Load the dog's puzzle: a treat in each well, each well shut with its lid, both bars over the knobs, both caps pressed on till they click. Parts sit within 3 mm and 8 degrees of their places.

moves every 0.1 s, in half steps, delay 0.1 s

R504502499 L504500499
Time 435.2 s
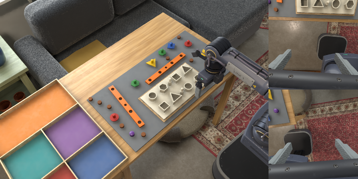C554 R670735529500600500579500561110e720678469 L561731408500600500579500562110e615678352

B502503500
R502502501 B506510501
B512520503
B518530504
B524539505
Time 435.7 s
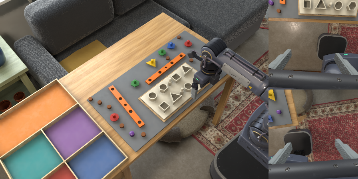C554 R663735528500600500579500562110e715678469 L554731407500600500578500562110e611678352

B529546505
B533552506
B534556507
B535558507
B537560507
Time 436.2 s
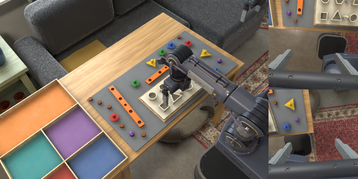C554 R630735525500600500577500563110e686678466 L524731401500600500577500564110e584678347

B535556507
B533554507
B529548506
B525542505
B519531504
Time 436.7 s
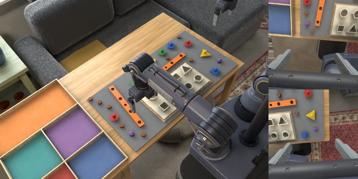C554 R595735520500600500576500565110e651678462 L492731393500600500576500565110e552678341

B514520502
B508511501
hold
hold
hold
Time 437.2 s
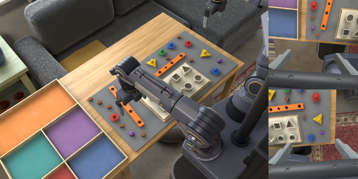C554 R585735518500600500575500566110e638678461 L483731391500600500575500566110e541678339

hold
hold
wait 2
E490501
E464505
E430510
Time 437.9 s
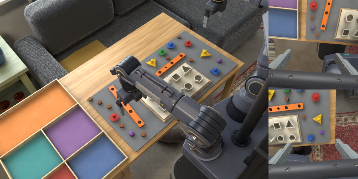C554 R585735518500600500575500566110e638678461 L483731392500600500575500566110e540678339

E399514
E383516
E386516
R501498497 E409513
E444508
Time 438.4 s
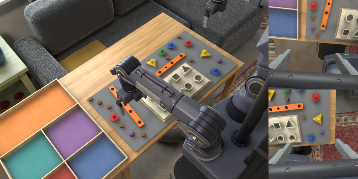C554 R585735518500600500575500566110e638678461 L483731392500600500575500566110e540678339

hold
hold
hold
hold
hold
hold
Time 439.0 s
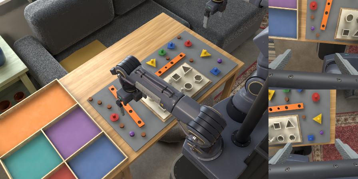C554 R585735518500600500575500566110e638678461 L483731392500600500575500566110e540678339

L501508498500500500460
L503518500500500500460
L507532501500500500460
L509544502
L510560504
L510572506500500500460
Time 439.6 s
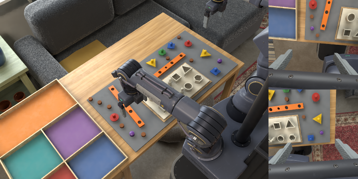C554 R585735518500600500575500566110e638678461 L484737392500600500575500566097e541678339

L513582509500500500461
L515586510
L516590509
L515590507
L513592506
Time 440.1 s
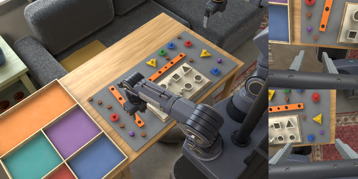C554 R585735518500600500575500566110e638678461 L487759395500600499575500566044e539678341

L513594506
L510592504
L509590502
L504586501
L500576500
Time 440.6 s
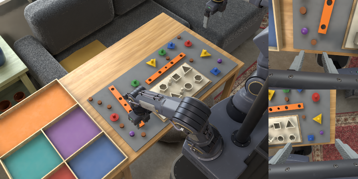C554 R585735518500600500575500566110e638678461 L489783396500600499575500566044e530678348

L500558497
L503544497
L503528497
L501516498
hold
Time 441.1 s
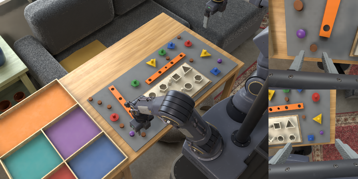C554 R585735518500600500575500566110e639678461 L490798396500600500575500566044e520680356

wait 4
L501498498
hold
hold
L501504498
L501512498
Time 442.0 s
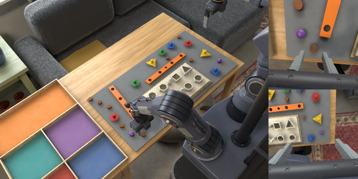C554 R585735518500600500575500566110e638678461 L489799396500600500575500566044e520680356

L501526498
L503534500502498501500
L504536498
L504532498
L501524498
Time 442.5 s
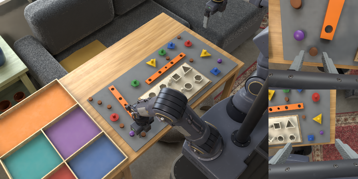C554 R585735518500600500575500566110e638678461 L490805396500600500575500567044e515682360

L500514500
hold
hold
hold
L501498498500500500476
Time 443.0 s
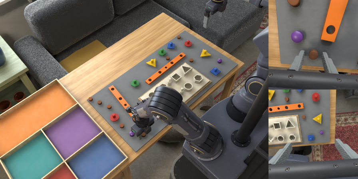C554 R585735518500600500575500566110e639678461 L490809396500600500575500567044e512683362

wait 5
L501500498500500500497
hold
hold
L503492500
L503482500
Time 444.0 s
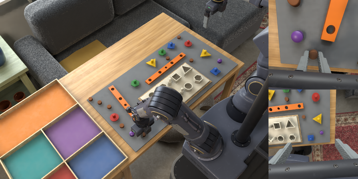C554 R585735518500600500575500566110e638678461 L490809396500600500575500567022e512683362

L502466501
L502454501
L505440507
L512432516
L530440536
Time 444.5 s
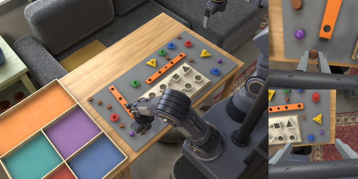C554 R585735518500600500575500566110e639678461 L490800397500600500575500567022e519680357

L545456555
L555478568
L556490573
L559498572501502498500
L560498571501502498500
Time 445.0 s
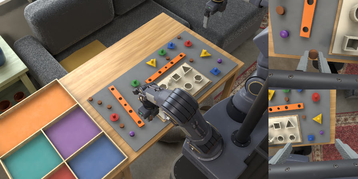C554 R585735518500600500575500566110e638678461 L501790411499600500575501567022e523679357

L560498568
L559500567
L551510560
L540520548
L527530534
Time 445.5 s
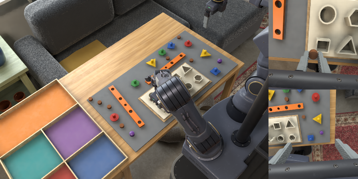C554 R585735518500600500575500566110e639678461 L515791429500600500575500566022e519680370

L514534517
L506528505
L502518501
hold
hold
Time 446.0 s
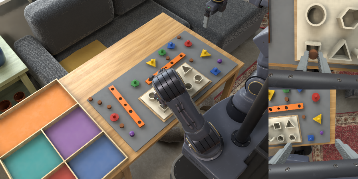C554 R585735518500600500575500566110e639678461 L519798434500600500575500566022e516683380

hold
L500502497
L498506496
L498510496
L500510497
